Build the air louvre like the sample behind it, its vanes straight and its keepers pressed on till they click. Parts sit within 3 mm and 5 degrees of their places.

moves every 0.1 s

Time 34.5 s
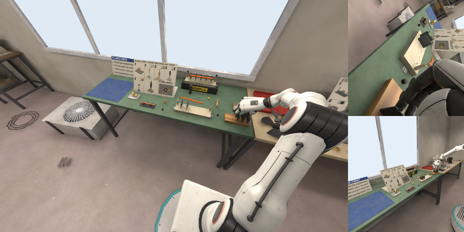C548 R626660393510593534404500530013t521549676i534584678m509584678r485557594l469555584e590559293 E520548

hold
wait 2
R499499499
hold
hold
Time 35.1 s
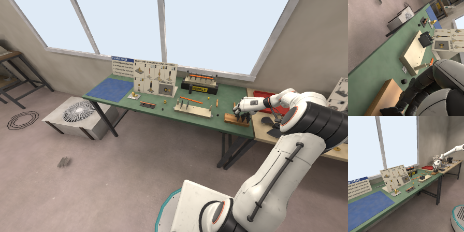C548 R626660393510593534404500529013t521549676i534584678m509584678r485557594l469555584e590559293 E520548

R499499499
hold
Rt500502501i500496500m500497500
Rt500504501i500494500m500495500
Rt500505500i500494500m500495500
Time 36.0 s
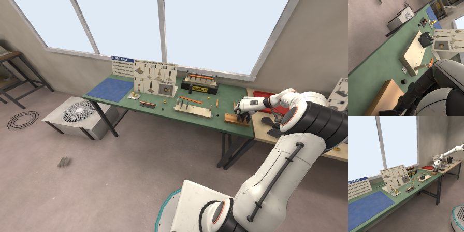C548 R625660393510593534404500529000t521555678i534575679m509576679r486557594l469555584e590559293 E520548

Rt501512495i498495497m500496497r500500496l501501497
R500498499t502516494i498493497m500494496l501501496
R499485499r500500496
R495472500i498492497m499493497r500500496l501501496
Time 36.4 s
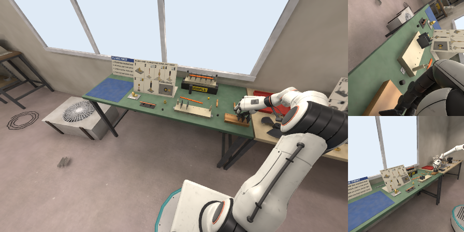C548 R625658393510593534404500529000t521557676i534575678m509576678r486557590l470556581e589558292 E520548

R484464504500501500500r500501496
R472465508500501501500r500501496l501501497
R462470511r500501496l500501497
R457477513500500501500
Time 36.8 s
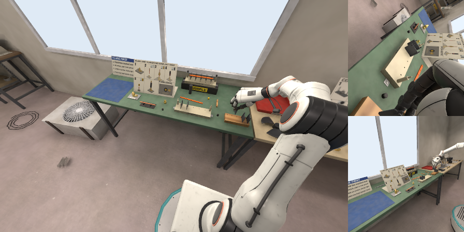C548 R613642398510593535405499530000t521556676i533575678m509576678r486558584l469558576e582552290 E520548

R453482514500500502500r500501496l500501497
R452485514
R452488513501500502500r500502498l500501497
R452490514
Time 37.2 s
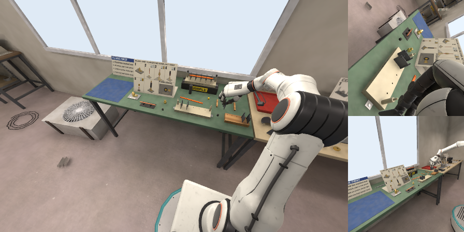C548 R592637404509593534405497531000t521556676i533575678m509576678r486559580l469559573e573547289 E520548

R452492514501500502500r499502499
R452494514501500502500
R452495513502500502500
R453497513
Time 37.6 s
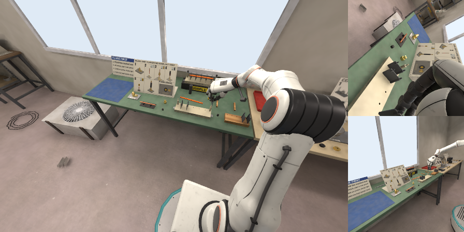C548 R574635410507593535405496531000t521556676i533575678m509576678r485560580l469559572e566545289 E520548

R454500513501500502500
R454504513501501502500
R457510512
R460516511502500502500
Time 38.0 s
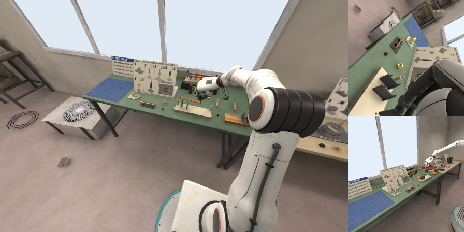C548 R552638417506593535406494532000t521557676i533575678m509576678r485560580l469559572e560545292 E520548

R469525509
R478532507
R488531503501500501500
R497524500
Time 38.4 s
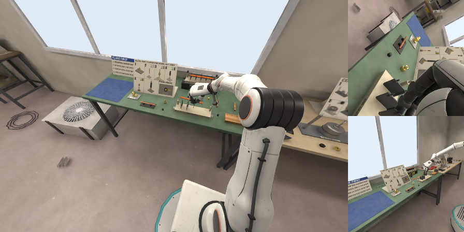C548 R543650420505593536406493532000t521557676i533575678m509576678r485560580l469559572e557549297 E520548

R501514498
hold
hold
hold
hold
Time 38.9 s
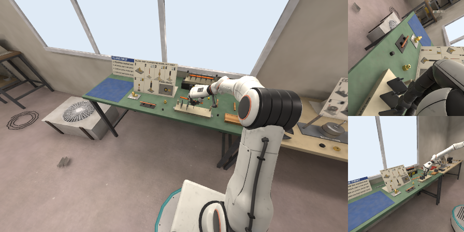C548 R543653420505593536406492532000t521557676i533575678m509576678r485560580l469559572e557550298 E520548

hold
R501499499
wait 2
R499502500500501499500i499494498r500501499
R497505501499502497500
R497506500
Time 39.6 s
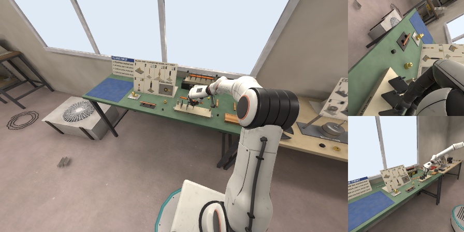C548 R543654420507593535406494534000t521557676i534575678m509576678r486561579l469559572e557550299 E520548

R499505499
R500506498
R500506499
R501507499
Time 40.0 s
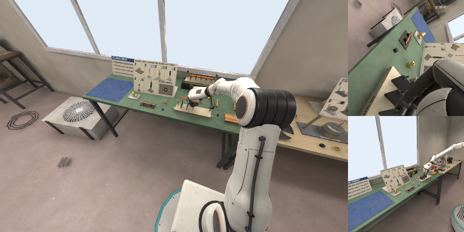C548 R542657420508593535406495534000t521557676i534575678m509576678r486561579l469559572e556551299 E520548

R501507499
R501504498
hold
R501499499
